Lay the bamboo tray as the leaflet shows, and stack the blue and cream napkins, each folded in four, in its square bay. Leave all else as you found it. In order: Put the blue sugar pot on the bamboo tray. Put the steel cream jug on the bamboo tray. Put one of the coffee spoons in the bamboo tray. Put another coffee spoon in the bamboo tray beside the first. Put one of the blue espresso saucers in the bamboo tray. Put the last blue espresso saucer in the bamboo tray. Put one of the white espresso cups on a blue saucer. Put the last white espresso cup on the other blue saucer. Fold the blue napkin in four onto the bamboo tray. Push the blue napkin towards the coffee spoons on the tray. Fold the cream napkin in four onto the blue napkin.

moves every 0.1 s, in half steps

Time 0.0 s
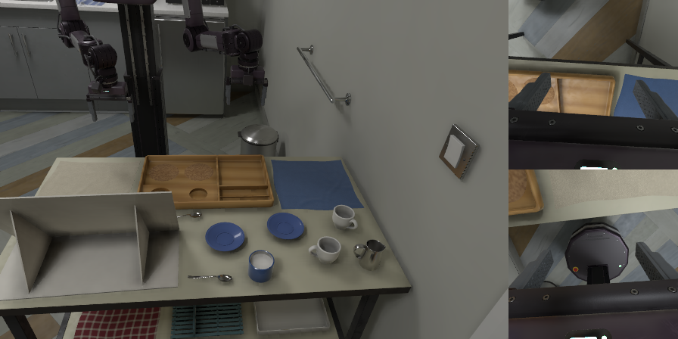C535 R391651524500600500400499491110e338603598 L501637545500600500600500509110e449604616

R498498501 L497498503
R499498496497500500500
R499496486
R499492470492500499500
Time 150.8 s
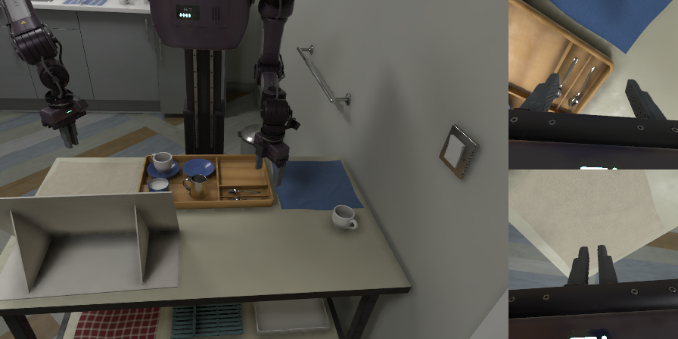C535 R375648478500600499459500409012e333544528 L523662472500600500559501419088e519614562

L574500474500468500500
L570498475499468498500
L567498474499468498500
L570498475500468500500
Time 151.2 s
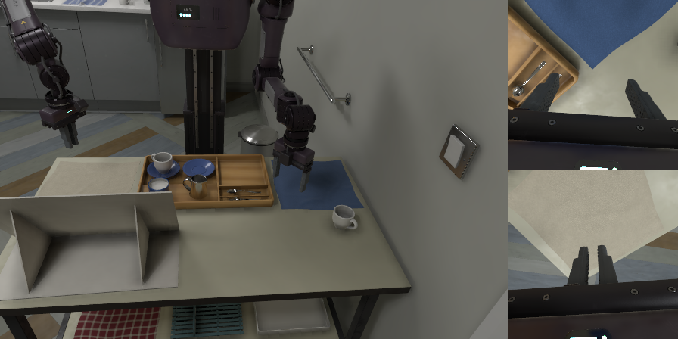C535 R375648478500600499459500409012e333544528 L537662467499600500575501434088e519616554

L570500475500468500500
L570502475499468498500
L569502478499468498500
L568502479500472500500
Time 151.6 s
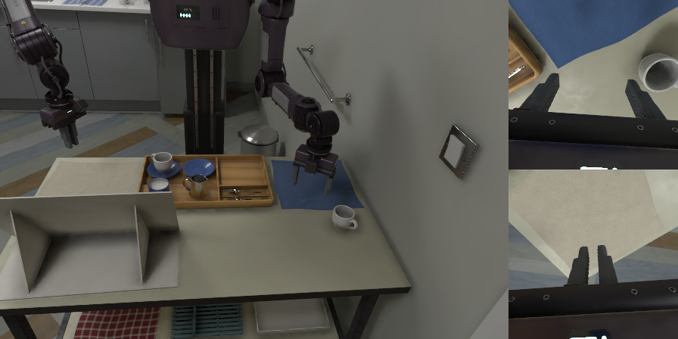C535 R375648478500600499459500409012e333544528 L554662460499600500591501458088e522616544

L564502477500472500500
L561504477499474498500
L558506479499478498500
L552506481500482500500
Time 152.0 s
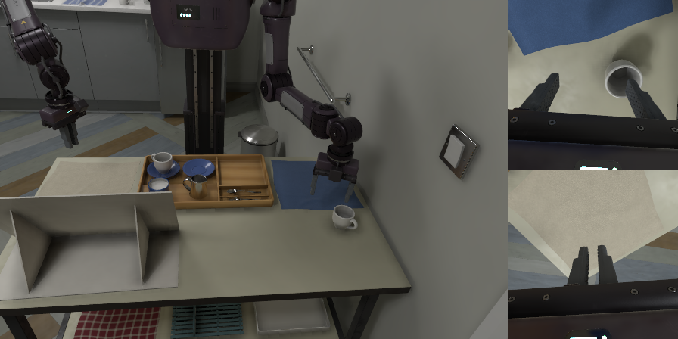C535 R375648478500600499459500409012e333544528 L567664454499600500597501477088e527615535

L546506481500484500500
L539506484500486500500
L530506489500490500500
L521504494499494498500
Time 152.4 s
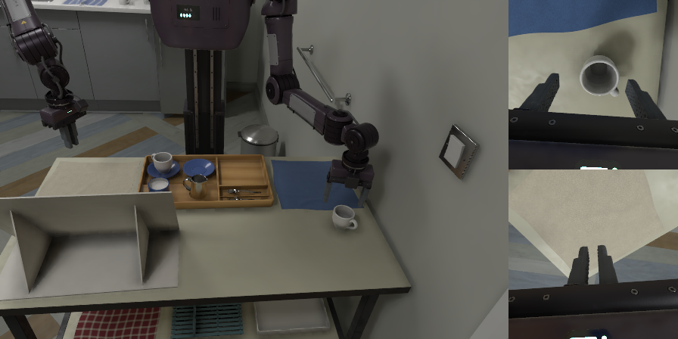C535 R375648478500600499459500409012e333544528 L576665450499600501599501487088e531614528

L513500497499496498500
hold
hold
hold
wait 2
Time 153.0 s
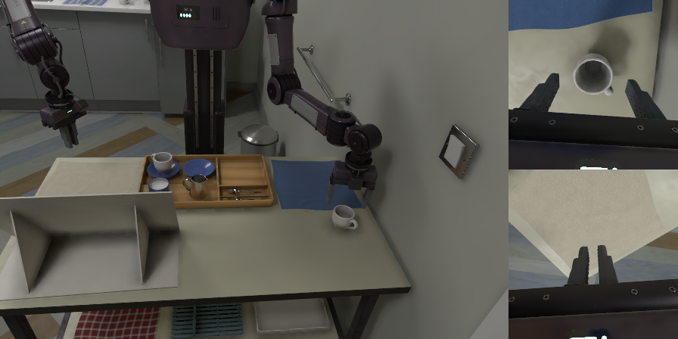C535 R375648478500600499459500409012e333544528 L577665449500600500599500489088e531613527

L500504500
L500508500
L502510499
L502510499
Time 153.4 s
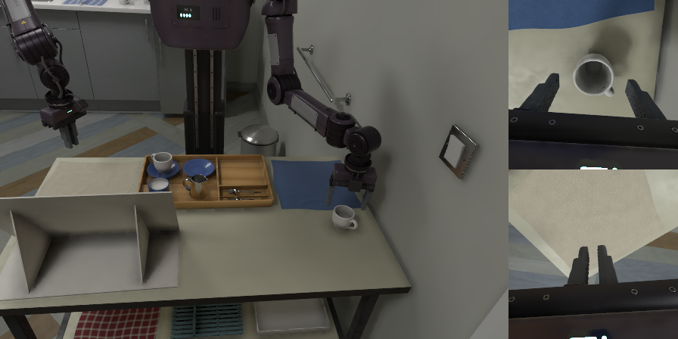C535 R375648478500600499459500409012e333544528 L577667449500600500599500489088e531613527

L502510499
L500510497
L500508497
L502510499
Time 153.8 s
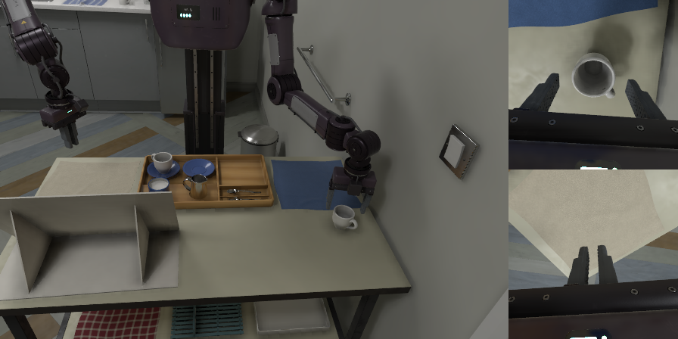C535 R375648478500600499459500409012e333544528 L577669448500600500599500489088e531613526

L501510502
L501510502
L501510502
L500510500
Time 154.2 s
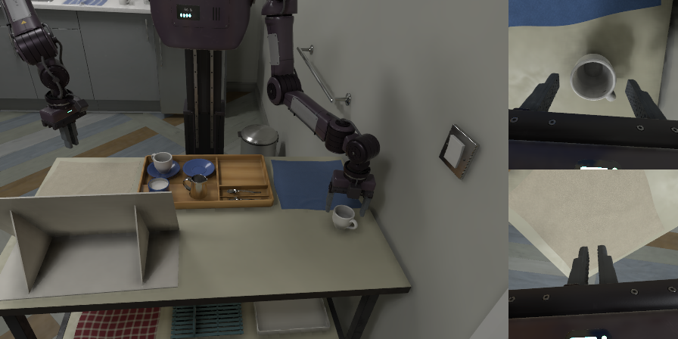C535 R375648478500600499459500409012e333544528 L578672448500600500599500489088e531613525

L501510502
L501510502
L500510503
L500510503
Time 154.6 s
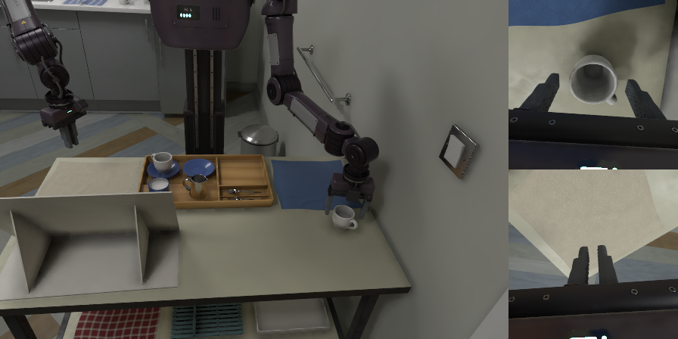C535 R375648478500600499459500409012e333544528 L577674448500600500599500489088e531613525

L503510503
L501510502
L500510503
L500510503
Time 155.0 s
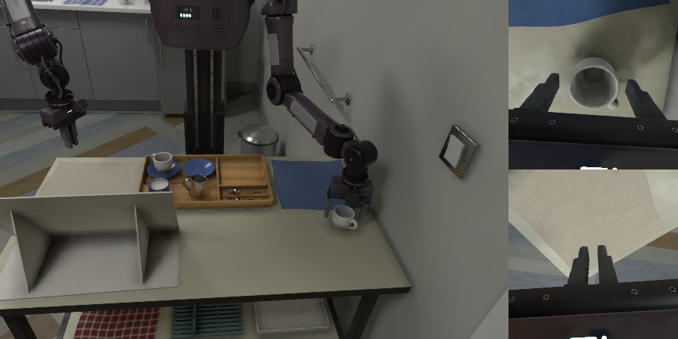C535 R375648478500600499459500409012e333544528 L577677448500600500599500489088e531613525

L501508504
hold
L501500502
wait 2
L501498502500500500495
hold
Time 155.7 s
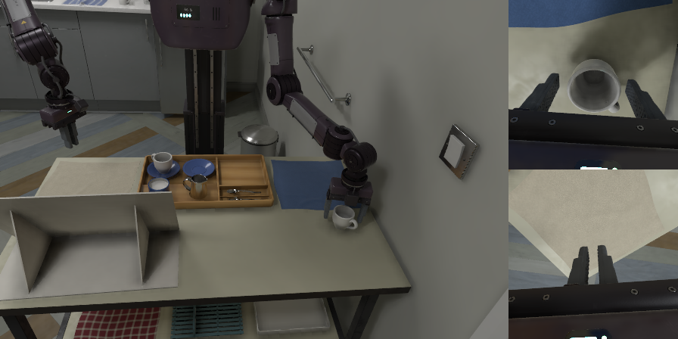C535 R375648478500600499459500409012e333544528 L577678448500600500599500489088e531613525

hold
hold
L501500502500500500495
hold
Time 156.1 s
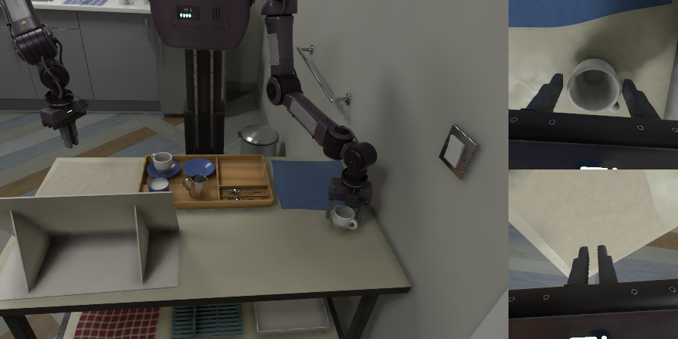C535 R375648478500600499459500409012e333544528 L577678448500600500599500489078e531613525

L501500502500500500495
hold
L500498503498500501495
hold
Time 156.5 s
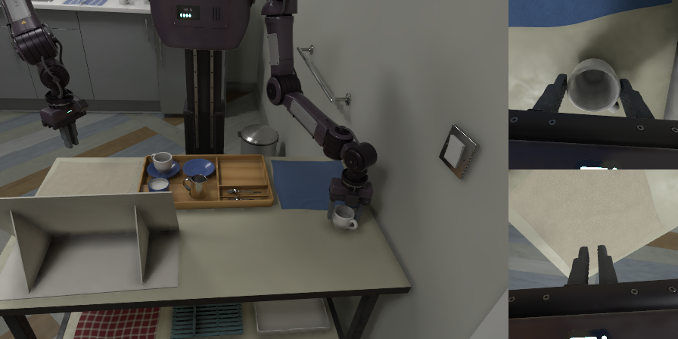C535 R375648478500600499459500409012e333544528 L577678448499600500599501489068e531613525

L501500504500500500495
L503500503
L501500502500500500495
hold
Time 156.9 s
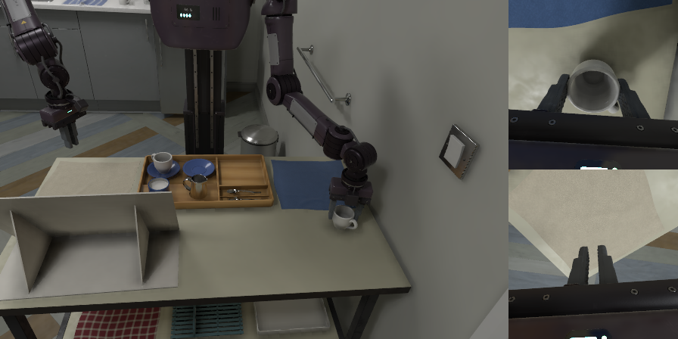C535 R375648478500600499459500409012e333544528 L577678448499600500599501489061e531613525

L501498502500500500495
hold
L501498502500500500495
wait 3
L500494503
L501492502
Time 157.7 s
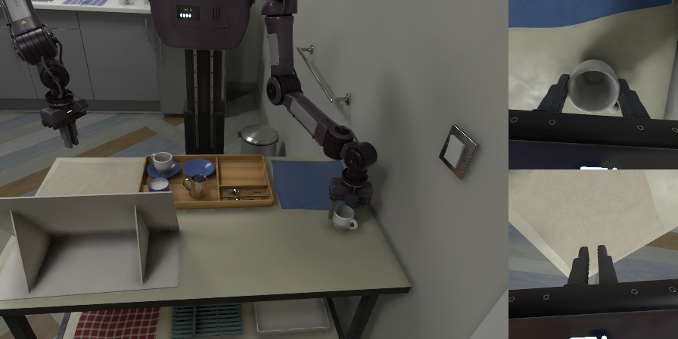C535 R375648478500600499459500409012e333544528 L577678448500600500599500489061e531613525

L501490502
L501488502
L500486503
L500480503
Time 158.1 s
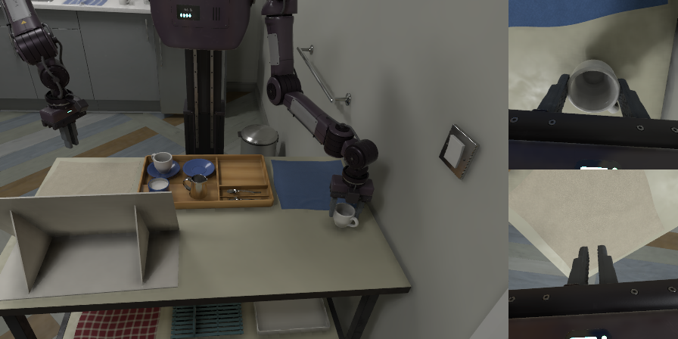C535 R375648478500600499459500409012e333544528 L577675448500600500599501489061e531613525

L501478502
L501482502
L501486502
L501482502
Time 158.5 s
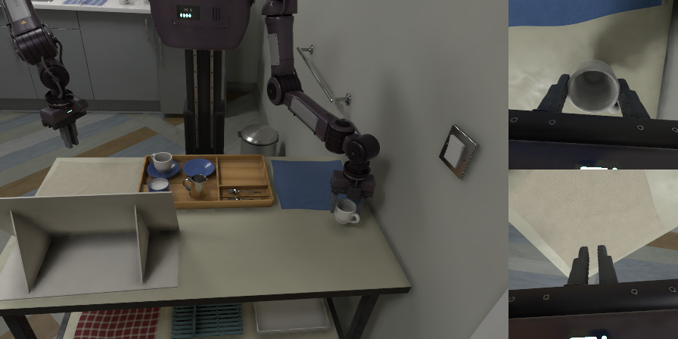C535 R375648478500600499459500409012e333544528 L577671448500600500599500489061e531613525

L500476503
L495472504500502500500
L492474506500506500500
L483484511500514500500
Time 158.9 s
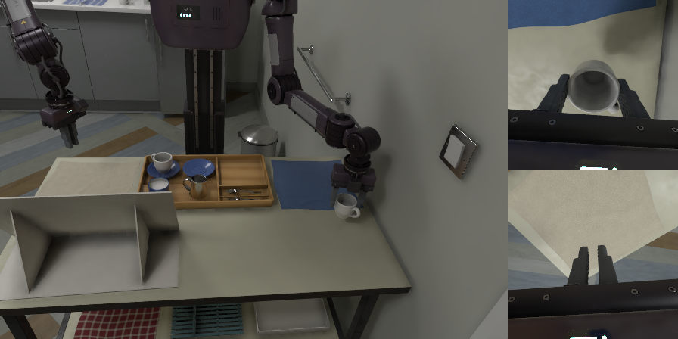C535 R375648478500600499459500409012e333544528 L576666448500600500599500487061e531613527

L476492514500520500500
L471496518500522500500
L467498519498524501500
L462498520498526501500
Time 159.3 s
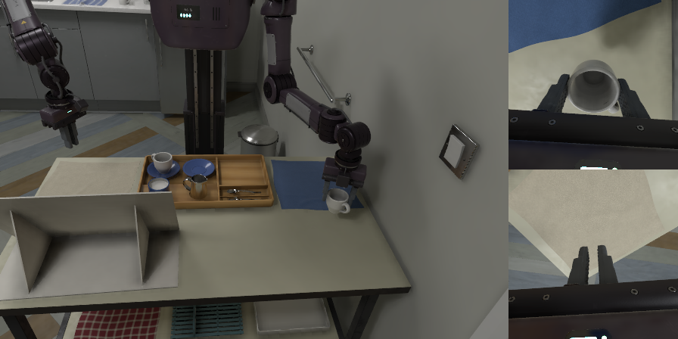C535 R375648478500600499459500409012e333544528 L571665451500600500596500473061e528615532

L459496523500528500500
L458496524500530500500
L458496524501530502500
L460496524501530502500
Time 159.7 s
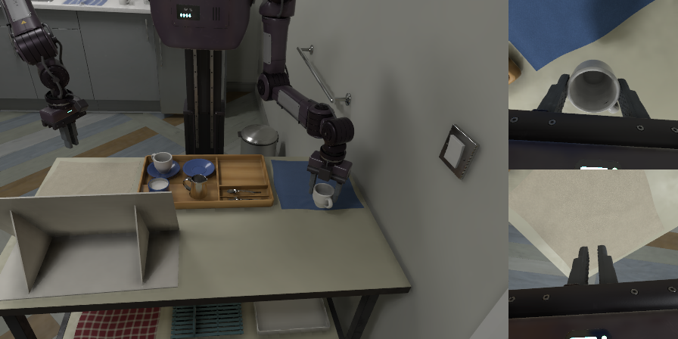C535 R375648478500600499459500409012e333544528 L561665456500600500588500452061e523616539

L460496524500532500500
L458496524500532500500
L455496524500532500500
L455498524498532501500
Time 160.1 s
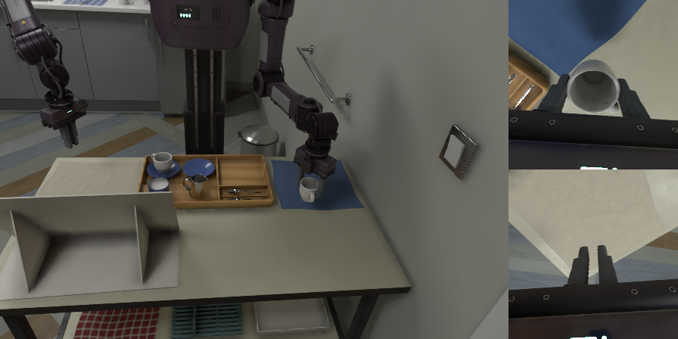C535 R375648478500600499459500409012e333544528 L552664461500600500573500432061e519616546

L456498522498530501500e491498530
L456496522500530500500
L458498524501532502500
L456498522501532502500
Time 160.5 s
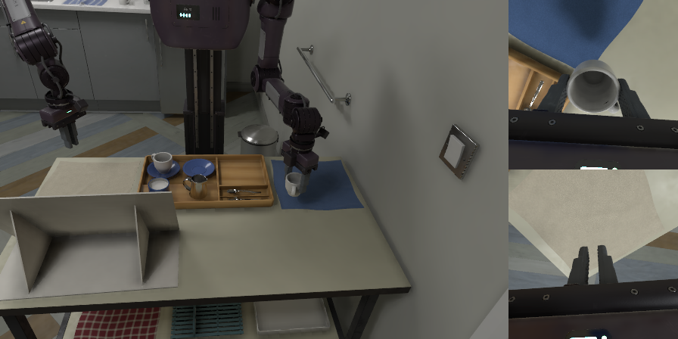C535 R375648478500600499459500409012e333544528 L541663466500600500554500416061e517616554

L456498522500532500500
L458498524500530500500
L459498525500530500500
L459500525500532500500
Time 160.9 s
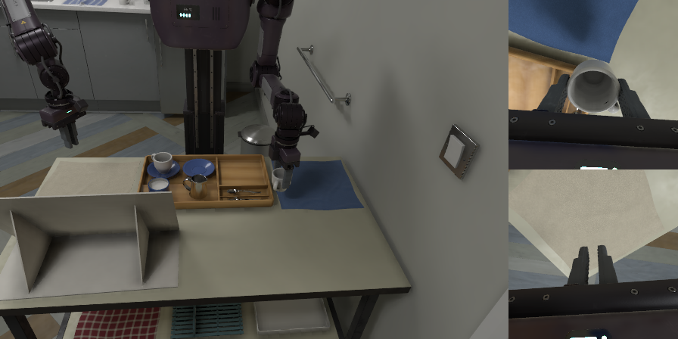C535 R375648478500600499459500409012e333544528 L531663471500600500532500405061e516615560

L458500524498532501500
L458498524500532503500
L458498524501532502500
L455498524500530500500
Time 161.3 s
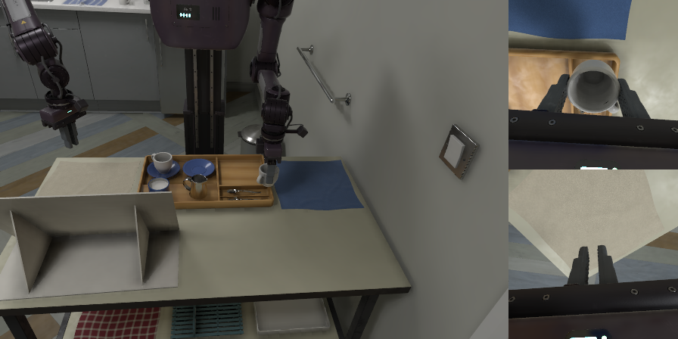C535 R375648478500600499459500409012e333544528 L522663476500600500508500400061e516613566

L458498524500530500500
L459500525500532500500
L458500524500532500500
L458500524501530502500
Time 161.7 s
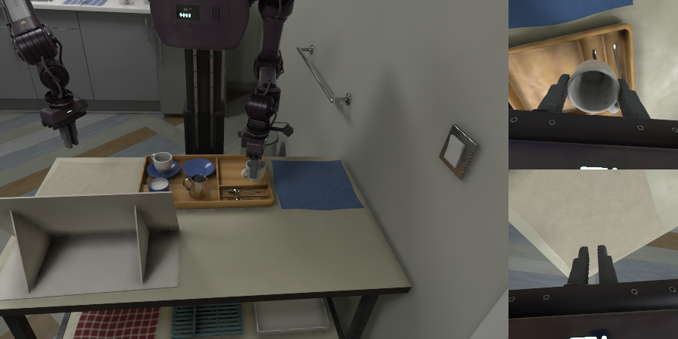C535 R375648478500600499459500409012e333544528 L510663481501600500480500402061e519612571

L458498524500530503500
L458498524498532501500
L458500524500532500500
L458500524500532500500
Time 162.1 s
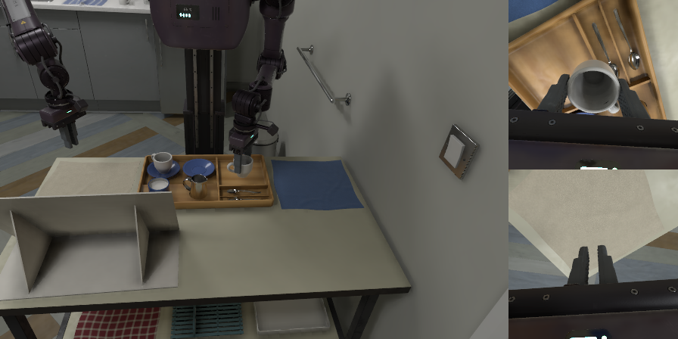C535 R375648478500600499459500409012e333544528 L500663486500600500457500410061e523611573

L458498524500532500500
L458498524501530502500
L458498524501530502500
L455498524500532500500
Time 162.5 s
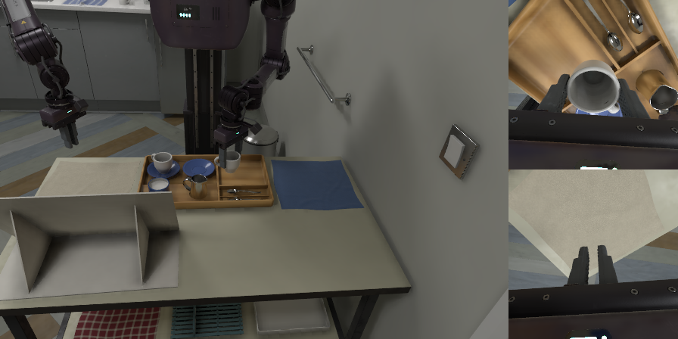C535 R375648478500600499459500409012e333544528 L490663491500600501436501423061e526611573

L456498522500532500500
L459498523498530501500
L459498523500530503500
L459500523501530502500
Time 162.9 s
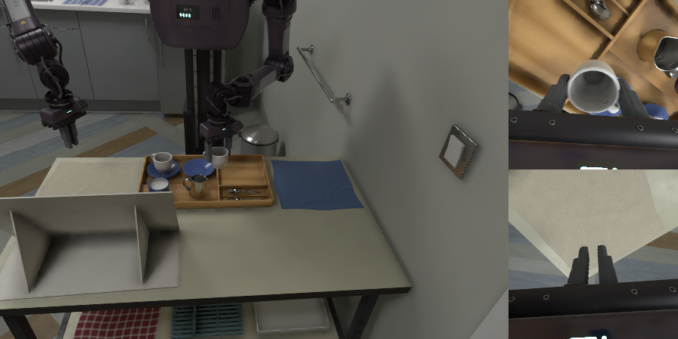C535 R375648478500600499459500409012e333544528 L482663496500600500421500438061e529611570

L459500520500528500500
L464498519500526500500
L467498519500526500500
L468498518498524501500
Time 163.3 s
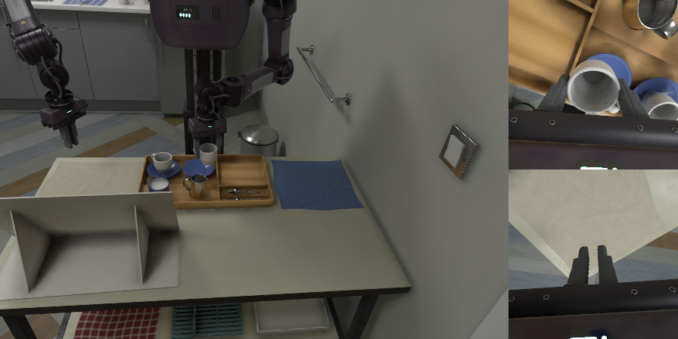C535 R375648478500600499459500409012e333544528 L472663500501600500409501459061e529613567

L474500519500522500500
L475500517501520502500
L479500515501518502500
L485508510500512500500
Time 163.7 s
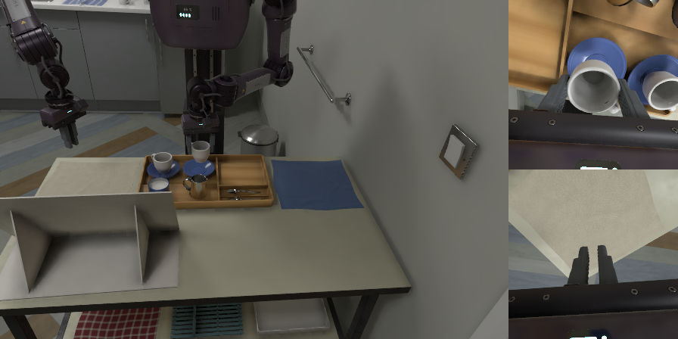C535 R375648478500600499459500409012e333544528 L467663503500600500404500472061e528613565

L493518503500506500500
L497522503
L500520503
L501514504498500501500
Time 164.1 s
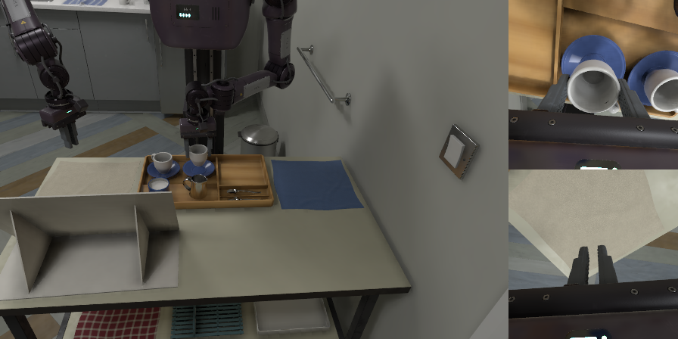C535 R375648478500600499459500409012e333544528 L465668504501600501403501477061e530614562

L501508502
L501504502
hold
hold
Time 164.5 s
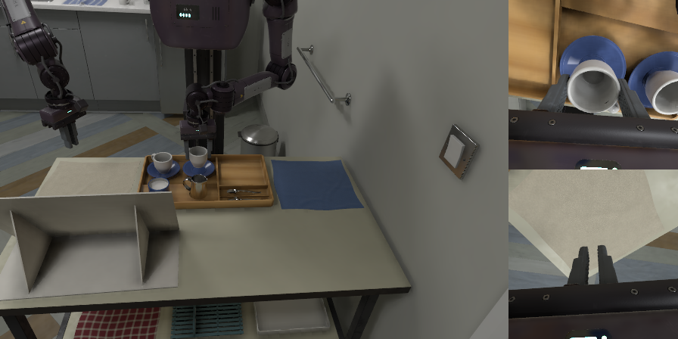C535 R375648478500600499459500409012e333544528 L464669504500600500403500477061e531614561

hold
L503502503
L503506503
L503508503
L501510502
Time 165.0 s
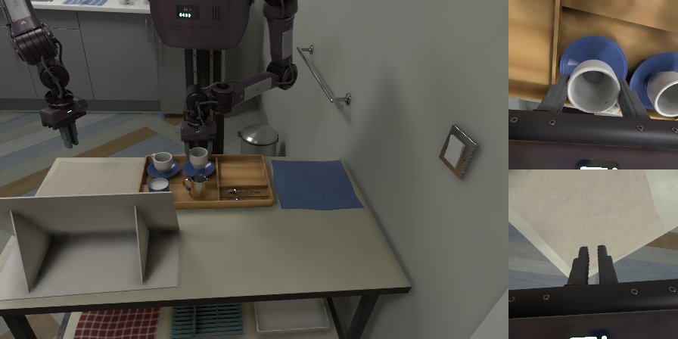C535 R375648478500600499459500409012e333544528 L465670504500600500403500477061e532614560

L501510502
L501510502
L501510504
L501510504
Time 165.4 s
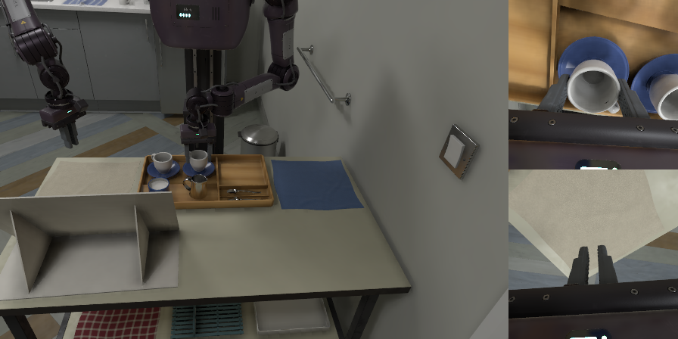C535 R375648478500600499459500409012e333544528 L465673504500600500403500477061e533614559

L501508502
L501506502
L501504502
L501502502
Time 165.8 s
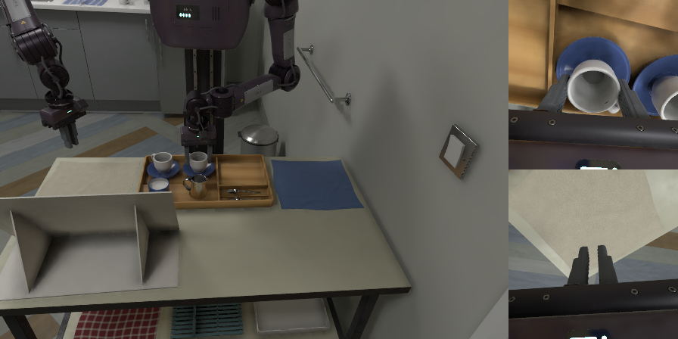C535 R375648478500600499459500409012e333544528 L464675504500600500403500477061e534614557

L501502502
L503504503
L501498502
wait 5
L504500502500500500527
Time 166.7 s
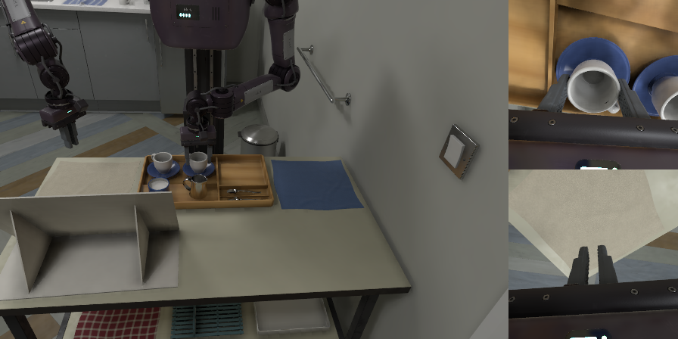C535 R375648478500600499459500409012e333544528 L464675504500600500403500477061e534614557

hold
hold
hold
hold
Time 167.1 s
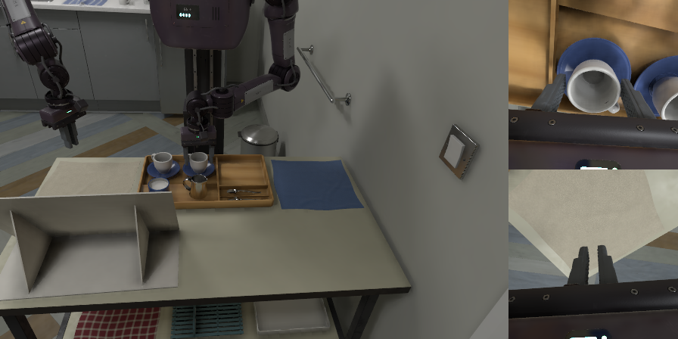C535 R375648478500600499459500409012e333544528 L465675504500600500403500477078e534614558

hold
hold
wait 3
R501496502 L501496502
R501484502e500486500 L501484502e497488500
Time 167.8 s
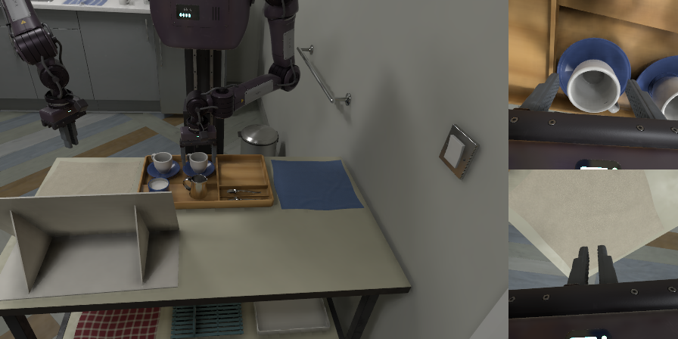C535 R375648478500600499459500409012e333544528 L465674504500600500403500477088e534614558

R503468503e500470497 L501470502e499470498
R503458503e500460497 L501460502e499460498
R501458502e500460497 L503460503e497460497
R503468503e500466497 L503470503e499466496
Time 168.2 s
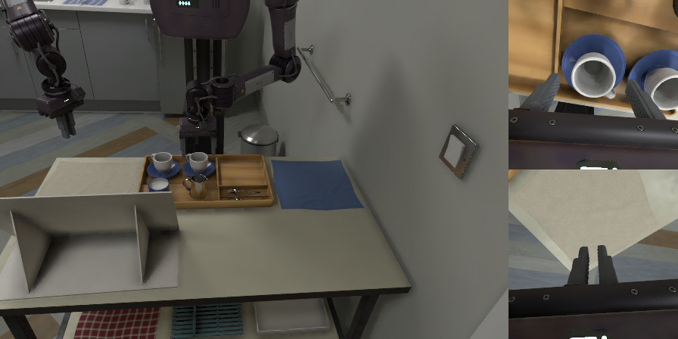C535 R375640478500600500459500409012e333536528 L465667504500600500403500477088e534606558

L501486502e500482497
L501496502
R501498502
hold
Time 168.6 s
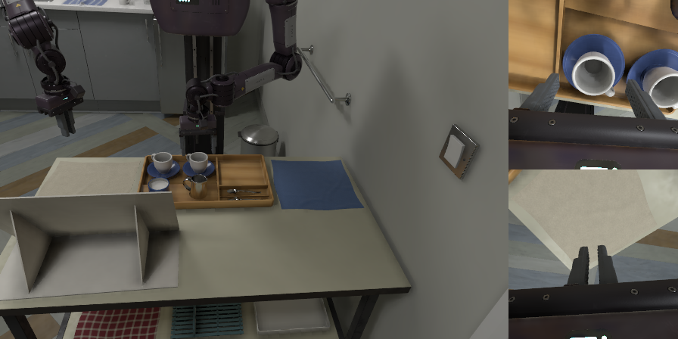C535 R375638478500600499459500409012e333534528 L465665504500600500403500477088e534604557

hold
R508498501500498500500 L504496499500504500500
R517500496500494500500 L508494494500508500500
R530504489500488500500 L516488487500512500500
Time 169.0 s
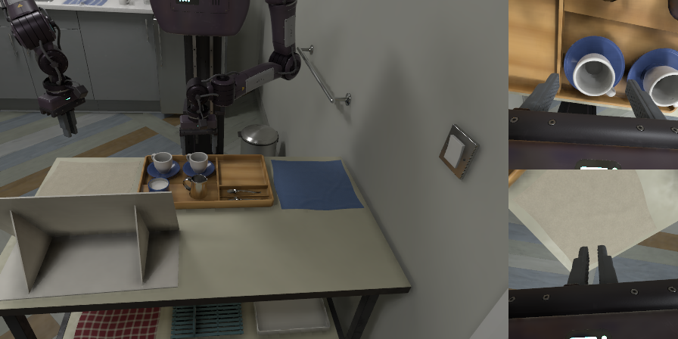C535 R378639477500600499462500407012e334534526 L466664503500600500402500481088e533604558

R543508483500482500540 L521484481500514500500
R554510477500478500540 L521480475500520500500
R561510474498474501540 L524478473500524500500
R565510473498472501540 L525484474500524500500
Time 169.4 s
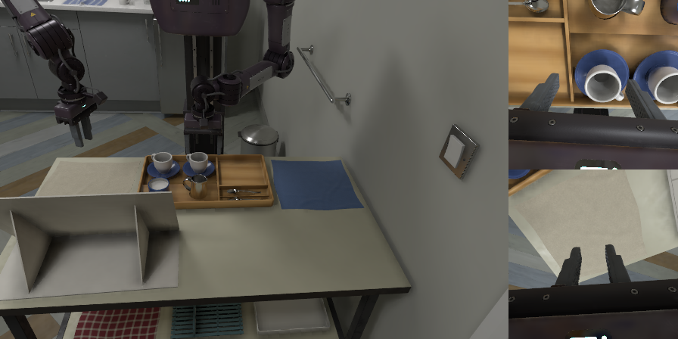C535 R388641472500600499477500403032e337534511 L470660498500600500400500495088e528604562

R568508473500472500529 L525490474500526500500
R567508472500472500500 L524496476500526500500
R568510473500472500500e542504425 L521502478500526500495
R565512473500472500500e550506429 L521504478497526500500
